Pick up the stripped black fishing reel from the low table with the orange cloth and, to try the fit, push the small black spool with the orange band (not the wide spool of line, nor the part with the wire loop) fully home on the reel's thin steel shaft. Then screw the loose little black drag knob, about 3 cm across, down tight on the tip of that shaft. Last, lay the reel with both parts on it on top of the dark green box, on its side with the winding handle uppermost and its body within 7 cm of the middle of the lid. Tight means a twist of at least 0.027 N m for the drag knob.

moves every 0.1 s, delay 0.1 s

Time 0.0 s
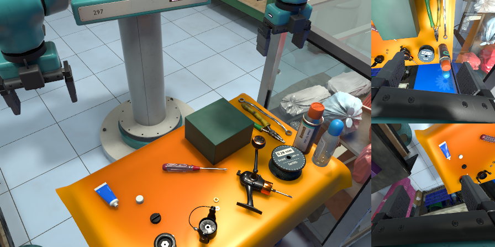C544 R433601367500600500594500534094 L562607426500600500594500534094

hold
R501502499500498501500 L499501497500505500500
R503504498499494503500 L497503492500513499492
R506509495497488505500 L494508485500524498500
R509513491496482508495 L492514479500535498495
R512517489496476510500 L490517475500542498500
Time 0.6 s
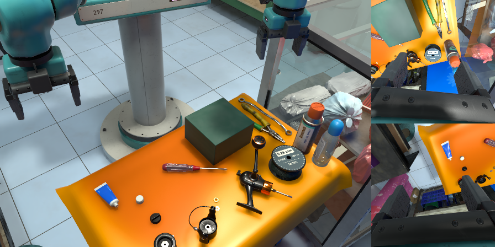C544 R435604366495600497588506546090 L560610422502600500600498508082

R513517488495473511500 L489515474500544497494
R513519488495472512500 L489514473500545497500
R514520487495472513496 L490513474501545497494
R515521487496471513500 L490514474501545497500
R516520487496471513500 L490515474502545496495
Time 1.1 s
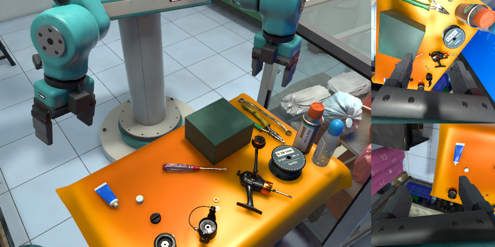C544 R442614359478596482551528582085 L554618408506600498573494432069

R517520487496471513500 L491516473502545496500
R516520488496472513496 L492516472502545496494
R515519487497472513500 L491517472503545496500
R515518486497471513500 L489517472503545496495
R515518486497471513500 L488516472503545495500
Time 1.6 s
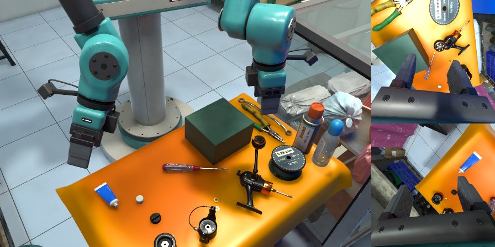C544 R451624352470587461494539592081 L549627393511599496496496400054

R515520487497472513496 L489515473504545495494
R516520487497472513500 L489515473505545495500
R515518488496472513500 L490515474504544495494
R516517488496472514500 L491515473504545495500
R518519487496471514496 L492515472505545494495
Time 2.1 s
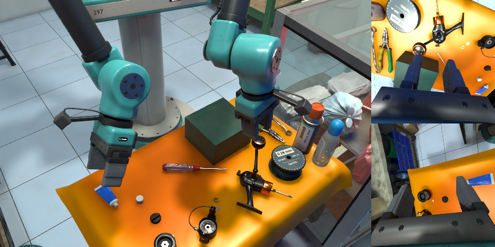C544 R460634346475577441439535571077 L543635378515599493423507437041

R518518487496472513500 L493515473506543494500
R518519488496472514497 L492517473506542494497
R519519489495472514500 L494524478505535495500
R518519489495472514500 L496533486503523496500
R517518489495473513500 L499542492502513498500
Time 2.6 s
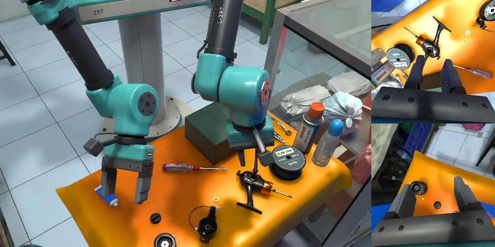C544 R470644340491567427405517527070 L540646365519598491402519505033

R516517490495475511500 L501546496500505499497
R512515491496480509500 L502543498
R508510494498487506503 L502530498
R504506496499493503500 L501517498
R501503498499497501500
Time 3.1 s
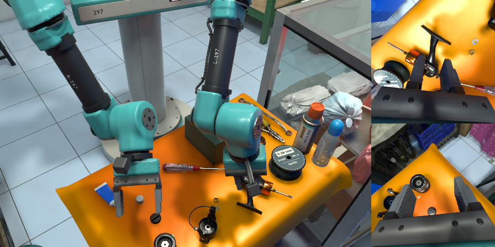C544 R477652335507562422400500491073 L541666363520598491403521512030

R500500500499499500495 L501501500
R500500500500500500500
hold
R500500500
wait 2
L500501500500500500497
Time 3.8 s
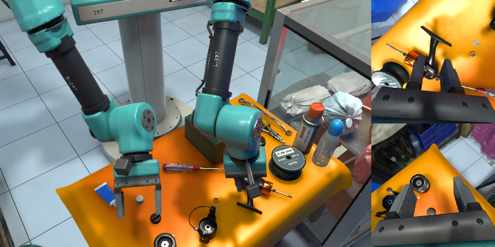C544 R477652335508562422401499489068 L541667363520598490403521512030

L502508498
L504516497500499500500
L505522497
L505523497
L504519498
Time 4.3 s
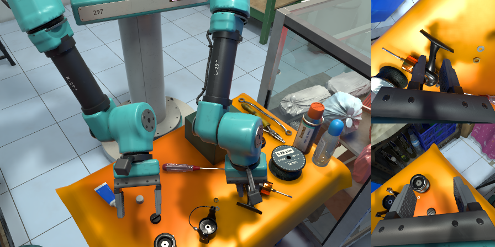C544 R477652335508562422401500490068 L542672362520598490403521511027

L502512498500500500503
L501507498
L501505499500500500495
hold
hold
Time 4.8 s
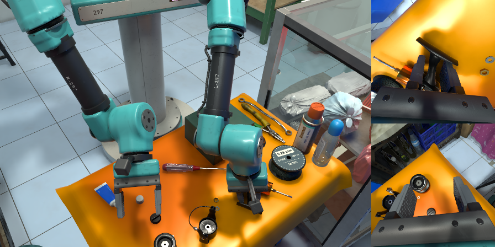C544 R477652335508562422401500490068 L543679361519598491403520511027

L500500500500500500475
hold
hold
hold
hold
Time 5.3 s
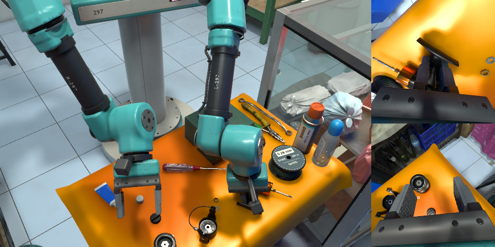C544 R477652335508562422401500490068 L543679361519598491403520511016

hold
L500492500
L500482500
L500469499
R501501500 L498458500
R505505500 L495449502
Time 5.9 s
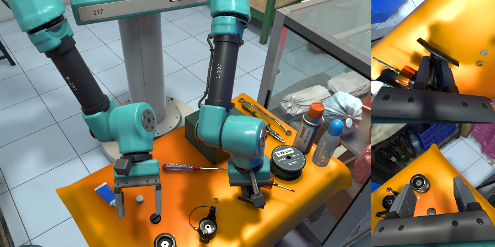C544 R477652335508562422401500490068 L543670361519598490403520511016

R510510500 L492447505501499500500
R518518501 L491453506502494502500
R524523501 L490463506503487505500
R522521501 L492479506504480508500
R516515501 L493488504505474509500
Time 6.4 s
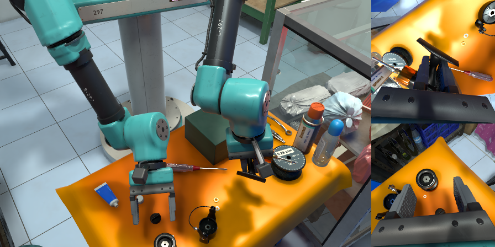C544 R486661335508562422401500489068 L539647364515599494401515498016

R508508500 L494495503507471510500
L493495503508471511500
L493494503508471511500
L493495504509470510500
L494495503509470510500
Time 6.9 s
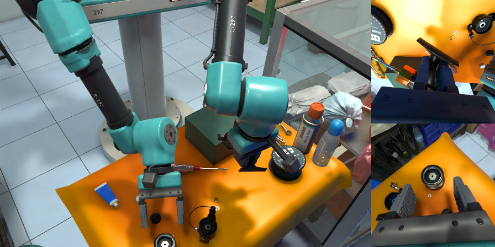C544 R489664336508562422401499490068 L536643365495599510414501448016

R500500500 L494495503510471511500
L494494503511471511500
L494494502511471510500
L494493502511472510500
L494493501512473511500
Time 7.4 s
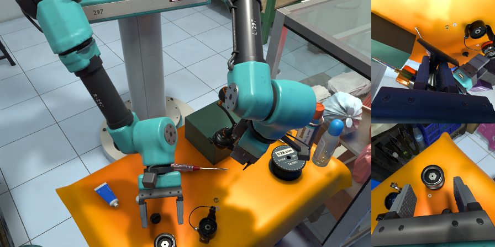C544 R489664336508562422401500490068 L532640366469593517454501411016

L494494501513473512500
L494494501514473512500
L493493501514473512500
L493492501514474513500
L494492502515474513500
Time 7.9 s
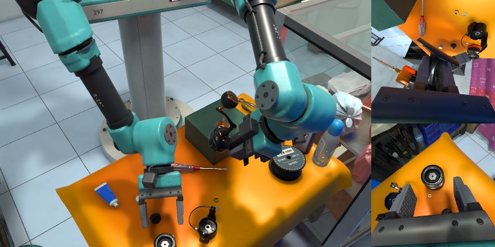C544 R489664336508562422401500490068 L529637367444581516497517402016

L495493502515475513500
L496492501516475514500
L495492501516476515500
L494492500516476516500
L495491500516477516500
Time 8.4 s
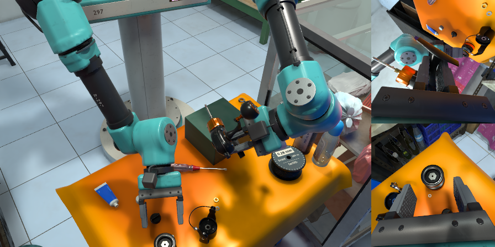C544 R489664336508562422401500489068 L525633367419559503534551421016

L495491500516478517500
L496492499516479518500
L496492499516479519500
L497492500516480519500
L498491500516480520500
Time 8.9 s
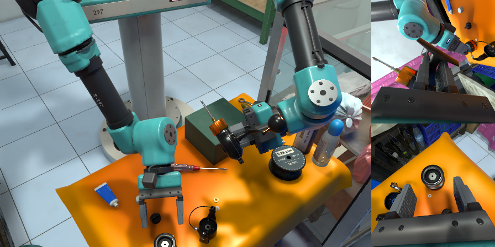C544 R489664336508562422401500490068 L523628367407532481537582457016

L498492499516481521500
L499491498514482522500
L498491499514483523500
L499491499514483524500
L498491499512484524500
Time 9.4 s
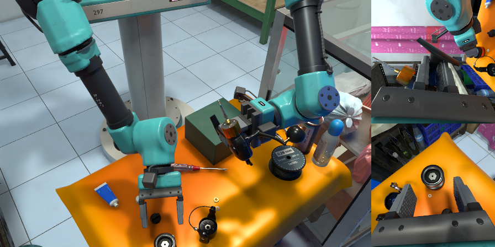C544 R489664336508562422401500489068 L522624366411503455507599492016

L498491499511484525500
L499491500510486524500
L500493500508490519500
L500496500505493513500
L499498500502496506500
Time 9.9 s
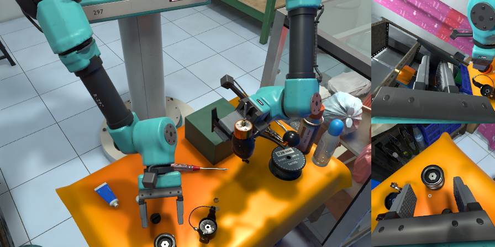C544 R489664336508562422401500490068 L521619365429480433467594508016

L500499501500499502500
hold
L500500500
R500501499
R501506494
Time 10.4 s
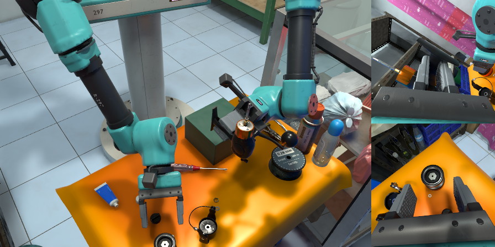C544 R489664336508562422401500490068 L521619366431478431463592508016

R502512488
R502519482 L500500500
R501523478500500500497
R501521482500500500507
R501516488
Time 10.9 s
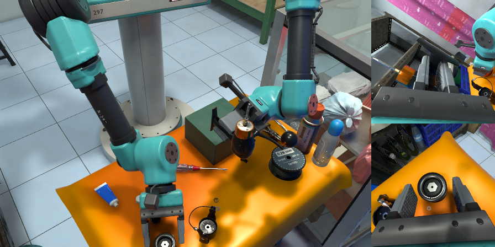C544 R490672327508562422401499490065 L521619365431478431463592508016

R501509494
R501505497
hold
R500501500
R500500500500500500460
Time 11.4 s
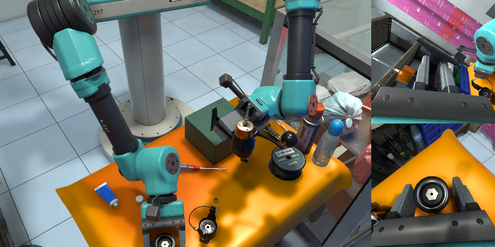C544 R490676325508562422401499489065 L521619365431478431463592508016

R500500500500500500460
R500500500500500500460
R500500500500500500460
R500500500500500500490
R500500500500500500490
R500500500500500500490
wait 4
R499492500
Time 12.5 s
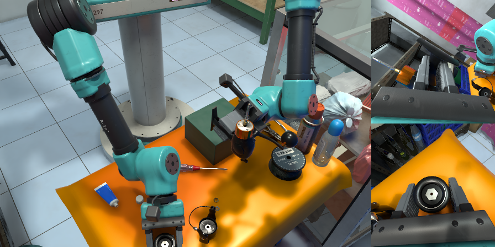C544 R490676325508562422401499489053 L521619365431478431463592508016

R498482501
R497467502
R498456505
R500444507
R503440509
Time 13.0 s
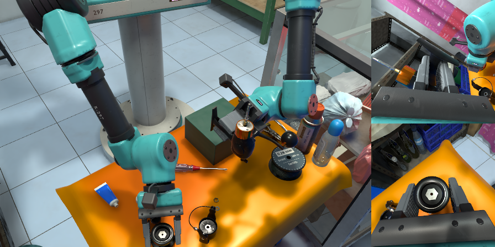C544 R490663326508562422401499489053 L521619365431478431463592508016

R504436509
R503437509
R507440509
R513442510500501500500
R522445514
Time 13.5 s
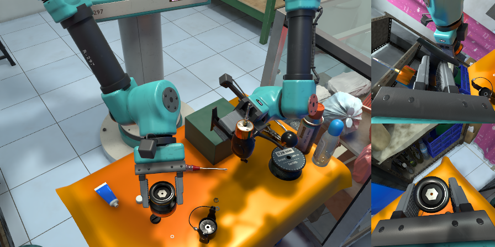C544 R491631331508562422401500489053 L521619365431478431463592508016

R529447517500501501500
R535447517500501501500
R535448515500502501500
R535450515
R536453517
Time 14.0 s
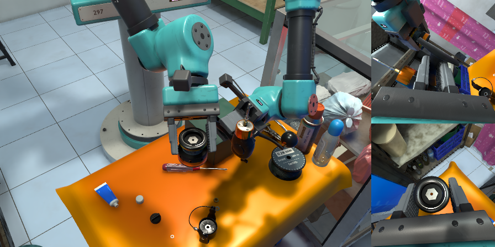C544 R507602339506562422400499492053 L521619365431478431463592508016

R535464521500501501500
R534476525
R533490526
R529503524
R521513518
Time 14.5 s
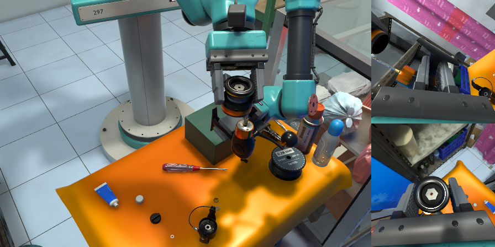C544 R525585351504562421400498493053 L521619365431478431463592508016

R512517512
R505516505
R502511502
R500507500
R500503500
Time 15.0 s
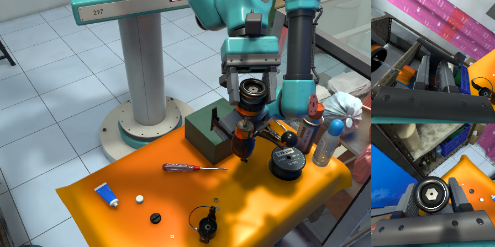C544 R531592357504562421400498493053 L521619365431478431463592508016

hold
hold
R499501499
R499502498
hold
hold
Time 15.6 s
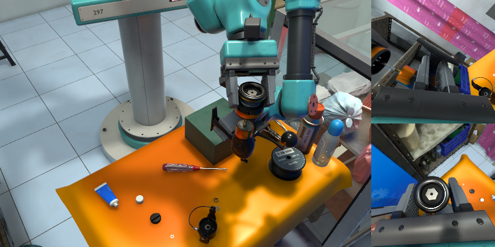C544 R531594356504562421400498493053 L521619365431478431463592508016

hold
R500500500
R499502500
R499503500
R500504500
R500504500
R500503500
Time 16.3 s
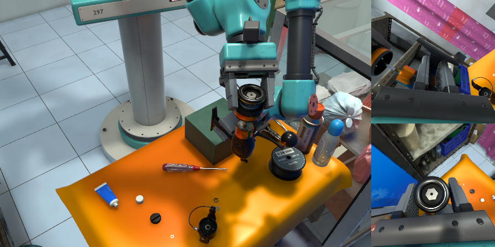C544 R531595356504562421400498493053 L521619365431478431463592508016

R500503500
R500503500
hold
R499503500
hold
hold
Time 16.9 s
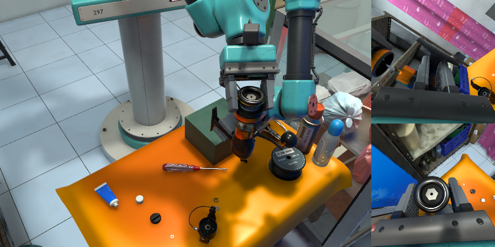C544 R531596356504562421400498493053 L521620366431479431463592509016

R500503500
hold
R500504500
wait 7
R500503501
hold
R500504499
R499504498
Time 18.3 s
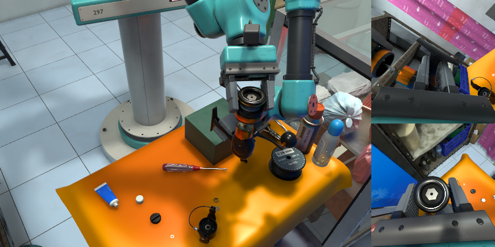C544 R531596356504561421400498493053 L521619366431479431463592509016

R498503499
R497503500
R497503500
hold
R499503501
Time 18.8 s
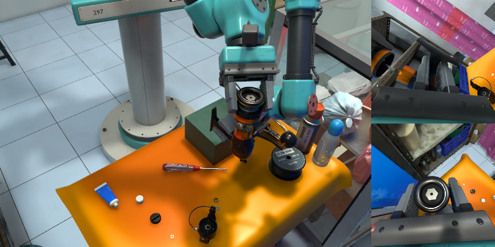C544 R531596356504561421400498493053 L521620366430479431463593509016

hold
R499504502
R500504502
R500501499
R500501498
R499502499
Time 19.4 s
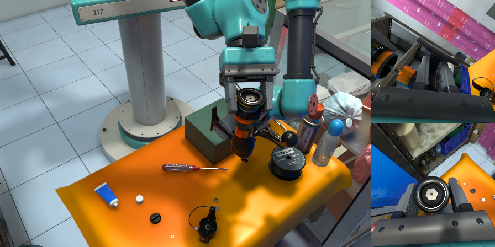C544 R531597356504562421400498493053 L521619365431478431463593508016

R500503500
R500503500
R500503500
R500503500
R500504500
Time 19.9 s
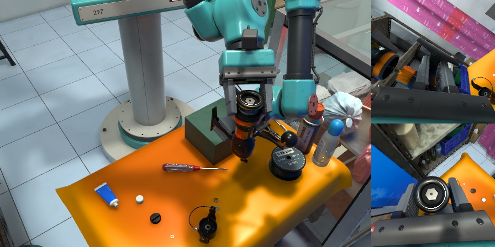C544 R531598356504562421400498493053 L521619365431479431463593509016

R500504499
R500503499
R500503500
R500503500
R500503500
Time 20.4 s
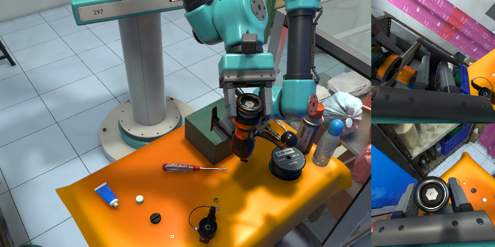C544 R531600356504562421400498493053 L521619365431479431463592509016

R500502500
R500503500
R500503500
R500503500
R500503500
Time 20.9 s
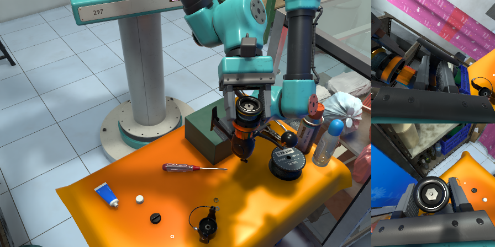C544 R531602356504562422400498493053 L521619365431479431463592509016

R500504500
R500504500
R500504500
R499503500
R500503500
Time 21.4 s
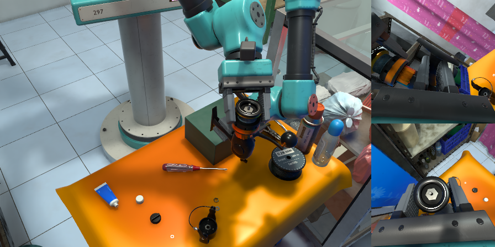C544 R531604356504562422400498493053 L521619365431478431463592509016

R500503500500500499500
R500503500
R500503500
R500504500
R500504500501500500500
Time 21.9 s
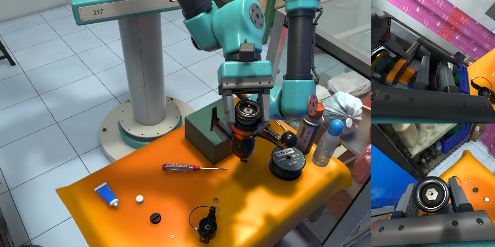C544 R531604357505562422400498493053 L521620366431479431463593509016

hold
R500503500501500501500
hold
R500500500500500500500 L500500500500500499500
hold
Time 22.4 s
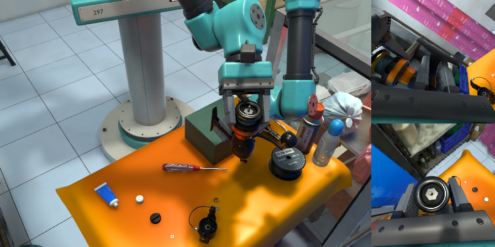C544 R531605356504562422400498493053 L521620366431479431462592509016

hold
L500499500499500500500
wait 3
R500500500500500500514
R499500500500500500506
R498497501
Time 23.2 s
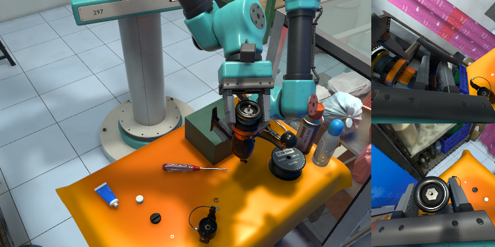C544 R531604356504562422400498493053 L521620366431479431463592510016

R499490505
R501480510
R500470515
R497464519
R492466520500500500505
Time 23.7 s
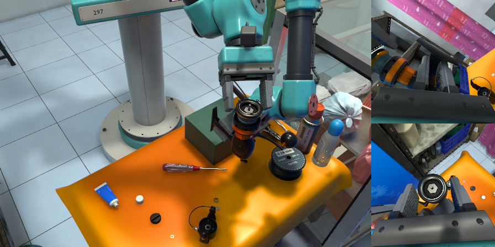C544 R531596360504562422400498493059 L521620366431479431463592509016

R482472517
R465486507500500500496
R452497499500500500488
R443504494501501500500
R445510493502503500495
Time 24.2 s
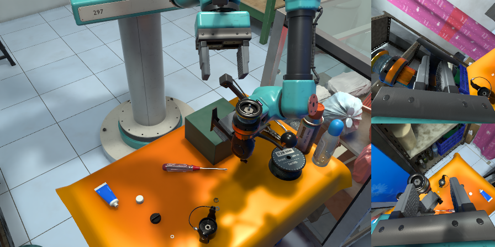C544 R516585366505562422400498493053 L521620366431479431463592509016

R453523492505509500500
R467536491509516499495
R478549489513523498500
R486555489516526497496
R487559489518527495500
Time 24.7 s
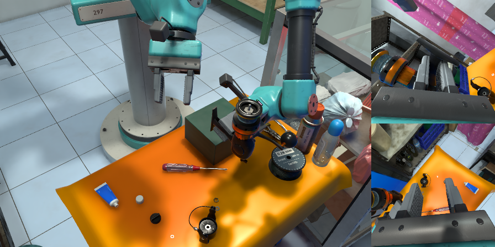C544 R495600362490571431401499514043 L521619366431479431463592509016

R486558488518527493495
R488558488518526491500 L500500500
R490558488518525489496
R491560488517524487500
R492561489516522485496
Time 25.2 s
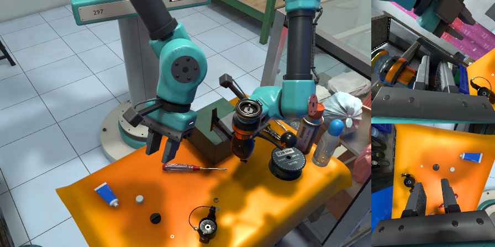C544 R488631355476592468419500559030 L521620366431479431463592509016

R492558488515521483500
R493553489513519484497
R496549492509513488500
R498545496505508492500
R498534499
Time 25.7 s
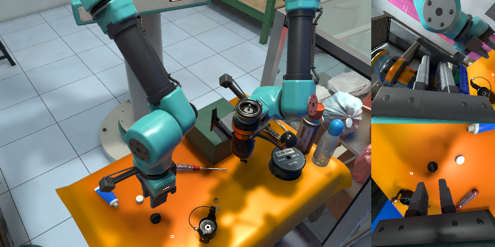C544 R484661349497600498445500583023 L521620366431479431463592509016

R498522501
R499509501
R499502500
hold
hold
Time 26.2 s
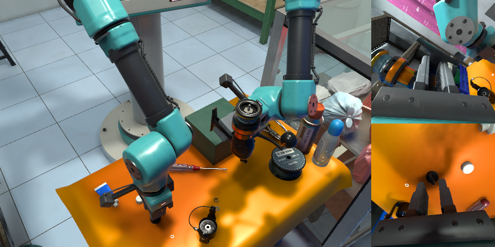C544 R483672349500600500447500585023 L521620366431479431463592509016

R500505499500495500496
R500510499500490500494
R500514499500490500500
R499515499500492500500
R499512499500495500500
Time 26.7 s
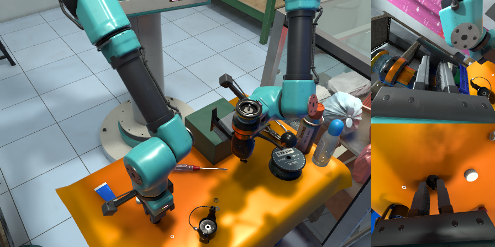C544 R483676348500600500437500578017 L521620366431479431463592509016

R500507500
R501503500
hold
hold
R500500500500500500483
hold
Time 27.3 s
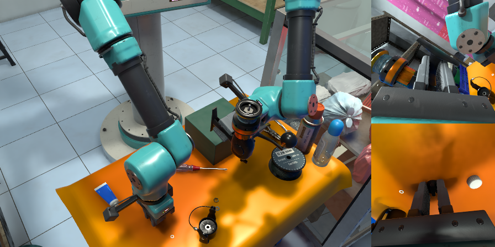C544 R483679348500600500435500576017 L521620366431479431463592509016

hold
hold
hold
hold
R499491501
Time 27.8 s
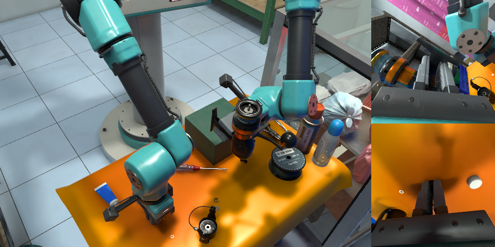C544 R483679348500600500435500576006 L521620366431479431463592509016

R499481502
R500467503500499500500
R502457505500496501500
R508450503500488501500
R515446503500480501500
